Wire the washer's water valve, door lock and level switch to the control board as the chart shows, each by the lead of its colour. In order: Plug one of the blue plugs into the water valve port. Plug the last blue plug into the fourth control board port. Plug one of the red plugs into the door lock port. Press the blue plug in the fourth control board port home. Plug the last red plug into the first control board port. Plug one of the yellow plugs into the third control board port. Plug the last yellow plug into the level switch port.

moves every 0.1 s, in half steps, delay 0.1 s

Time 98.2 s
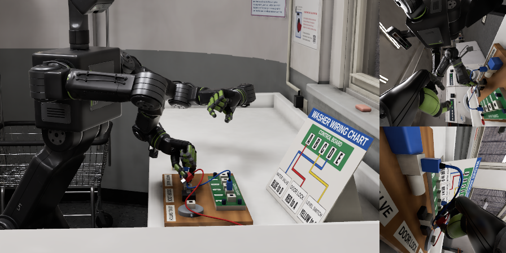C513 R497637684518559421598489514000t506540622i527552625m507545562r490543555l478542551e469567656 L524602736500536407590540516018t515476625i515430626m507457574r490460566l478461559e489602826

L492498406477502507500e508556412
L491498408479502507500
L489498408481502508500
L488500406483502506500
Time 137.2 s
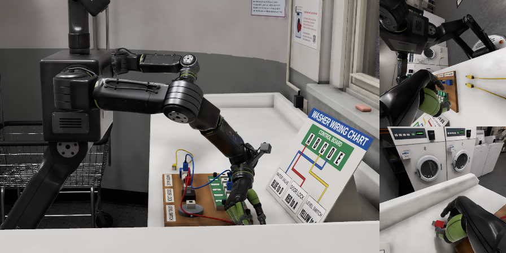C513 R543649616547576456431500427015t515525624i515568625m507543574r490540566l479539560e494568620 L496611781539582459572500569018t515476625i515430626m507457574r490460566l478461559e427569836

R498520500
R498514498500498500500
R498510498e497520495
R498506498
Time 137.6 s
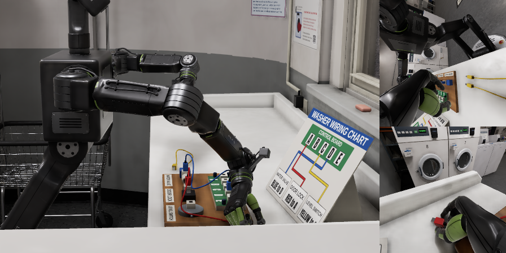C513 R543653617548577458434500425015t515525624i515568625m507543574r490540566l479539560e494570620 L496611781539582459572500569018t515476625i515430626m507457574r490460566l478461559e427569836

hold
hold
Rt499500500
hold
Rt499505500i500496500
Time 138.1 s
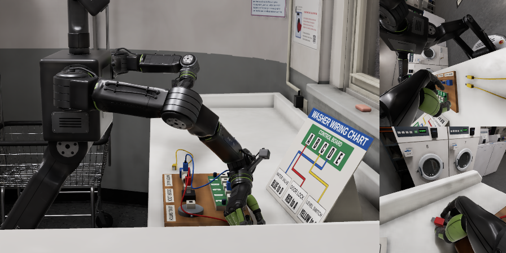C513 R543653617548577458434500425015t516526624i515568625m507543574r490540566l479539560e493572619 L496611782539582459572500569018t515476625i515430626m507457574r490460566l478461559e427569836

R496504497
R496506497i500495500
Rt499504500i500495500
Rt499504500i500495500
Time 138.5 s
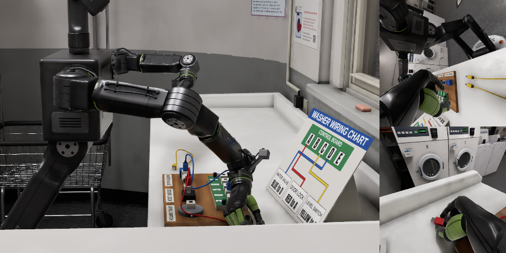C513 R543653616548577457434500425009t516530624i515565626m507544574r490540566l479539560e493572619 L496611781539582459572500569018t515476625i515430626m507457574r490460566l478461559e427569836

Rt499504500i500494500
Rt499505500i501493500
Rt499506498i501492498
Rt500517494i502481493m500500497r500500497l500500498
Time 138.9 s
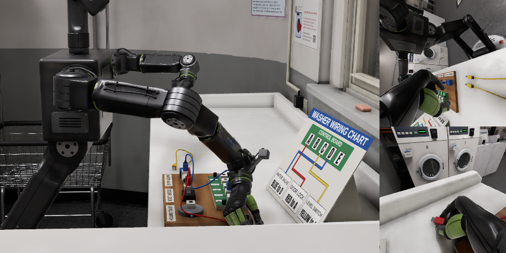C513 R543653616548577457434499425005t516532625i516562627m507544574r490540566l479539560e493572619 L496611782539582459572500569018t515476625i515430626m507457574r490460566l478461559e427569836

Rt501527490i504472488l501500497
Rt502529489i505472488m500500497r500500497
Rm500500497r500500497l501501497
Rm500500497
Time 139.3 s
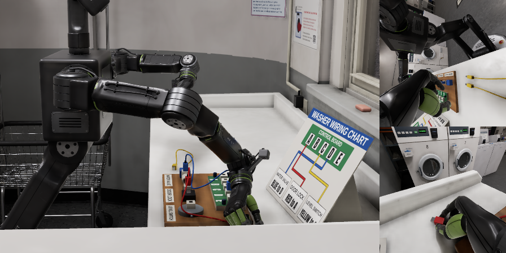C513 R543653616548577457434500425003t517534625i517561626m507544571r490540563l479539557e493572619 L496611782539582459572500569018t515476625i515430626m507457574r490460566l478461559e427569836

Ri504471487m500500497r500500497l500500498
Rm500500497r500501497l500500498
R498502498
R496490497m500500497r500501497l500501498
R494474499
R496450501t501524491i503474490m500500497r500501498l500501498
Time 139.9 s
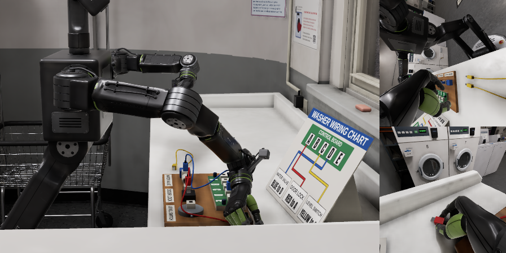C513 R543653616548577458434500425003t516534625i517560626m507544566r490541558l479540553e493572618 L496611781539582459572500569018t515476625i515430626m507457574r490460566l478461559e427569836

R495432503t501517495i502482494m500501498r500501498
R494428501505504497500t501514496i501485495l500501499
R490432501509508493500r500501499l500501499
R484434502512512490500t502517494i501482493
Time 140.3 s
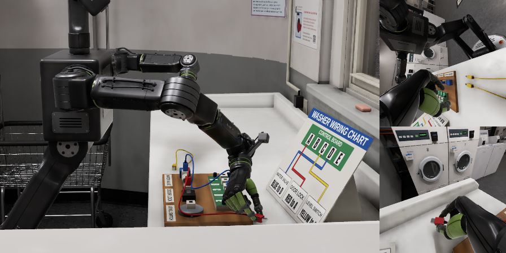C513 R542640617548577458433502425004t514533625i517561627m507545563r490542556l478541551e491563614 L496611782539582459572500569018t515476625i515430626m507457574r490460566l478461559e427569836

R481434505514516486500t502514496i501485495
R480434509518518485500t502516495i502483494
R482434512520520485500t502519494i503481493
R480436513522522485500t503521493i504478492
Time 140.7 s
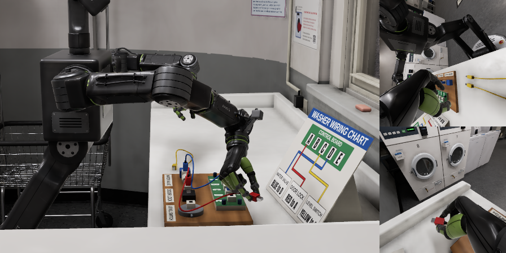C513 R539627619551577462427516434004t514533625i515560626m507545563r490543556l478542551e487555607 L496611781539582459572500569018t515476625i515430626m507457574r490460566l478461559e427569836

R480442515525524483500t503524491i505476490
R479446517525524483500t502521493i504479492e477474476
R477450521525522483500t503523491i505476490
R478456525525522483500t502516495i503483494
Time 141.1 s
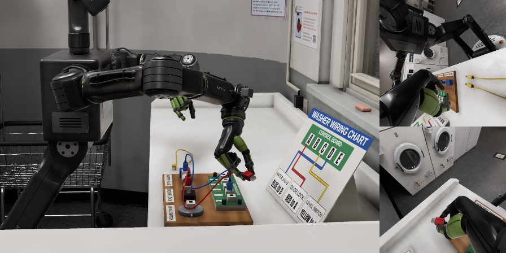C513 R535614623554577466420535451004t514533625i515560626m507545563r490543556l478542551e482550601 L496611781539582459572500569018t515476625i515430626m507457574r490460566l478461559e427569836

R480460527524522485500t502514496i503485495
R481466530526522486500
R483470532526522486500
R483472534526522486500
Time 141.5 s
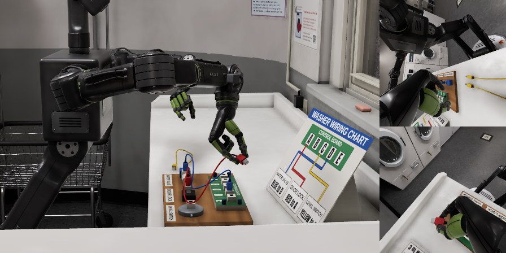C513 R531605629558576471419552473004t514533625i516560626m507545563r490543556l478542551e477547597 L496611781539582459572500569018t515476625i515430626m507457574r490460566l478461559e427569836

R485474536528522486500
R483478536528522488500
R483478536528522488500e488494488
R484480538528522488500
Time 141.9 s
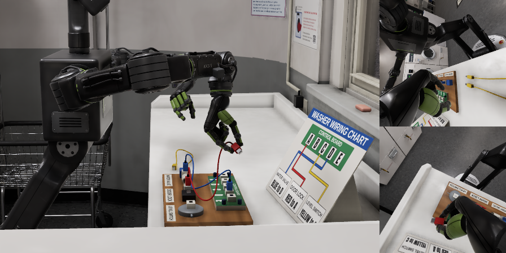C513 R528600637561575476422563498004t514533625i516560626m507545563r490543556l478542551e475546594 L496611781539582459572500569018t515476625i515430626m507457574r490460566l478461559e427569836

R486484540528522488500t502516495i502484494
R488488543528522488500t501515496i501485495
R492486543528522488500t501515495
R492488543530520490500i502485495
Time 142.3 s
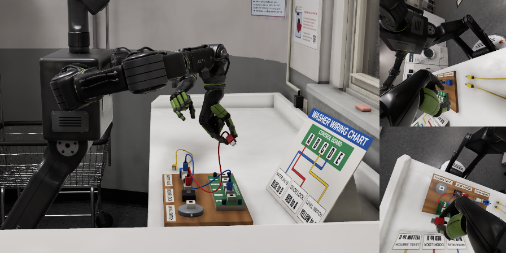C513 R525597647564574481430567524004t513533625i516560626m507545563r490543556l478542551e473546592 L496611781539582459572500569018t515476625i515430626m507457574r490460566l478461559e427568836

R490492543530520490500
R492496543530520490500e493504493
R491498545530520490500
R491498549531520493500t503516495i503483494
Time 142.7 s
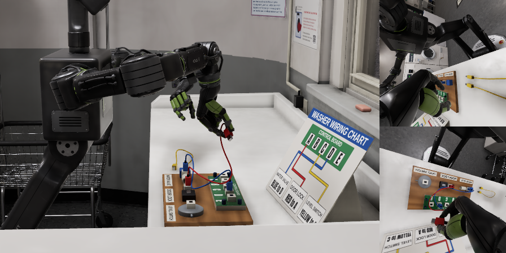C513 R524595657567573486441564549004t513533625i516561626m507545563r490543556l478542551e471547590 L496611781539582459572500569018t515476625i515430626m507457574r490460566l478461559e427568836

R489500547529520492500t503515496i503485495
R492500527519512495500t503516495i503483494
R495498507t502515496i501485495
hold
